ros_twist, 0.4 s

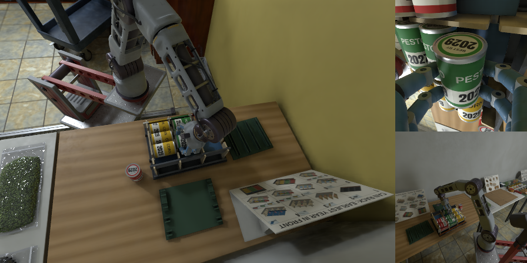R 716 -249 927, -36 11 -93, 57 -77 -31, 47, tips 19 -31 146, 18 32 146, -18 30 146, -18 -30 146. Base. Camera 790 -529 1561, -6 47 -88, 93 34 12

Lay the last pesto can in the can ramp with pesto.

twist: {linear: {x: 0.017, y: 0.007, z: -0.026}, angular: {x: -0.13, y: 0.18, z: 0.08}}
gripper: {position: 0.032}
thumb: {thumb_x: 0.000, thumb_y: -0.006, thumb_z: 0.003}
index: {index_x: 0.000, index_y: 0.009, index_z: 0.004}
middle: {middle_x: 0.000, middle_y: 0.009, middle_z: 0.005}
ring: {ring_x: 0.000, ring_y: -0.009, ring_z: 0.005}
cmd_vel: {linear: {x: 0.000, y: 0.000}, angular: {z: 0.000}}
